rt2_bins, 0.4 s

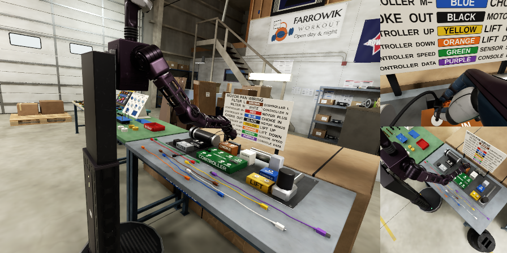R 639 -211 119, 30 57 -76, 88 -47 -1, 1, tips 10 31 105, 13 51 106, 6 38 52, -9 36 47, -18 35 43. Base. Camera -332 -933 463, 64 73 -24, 77 -64 8

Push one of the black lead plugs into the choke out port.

0 128 129 126 124 121 128 255 127 127 129 128 128 128 128 128 128 128 128 128 128 128 128 128 128 128
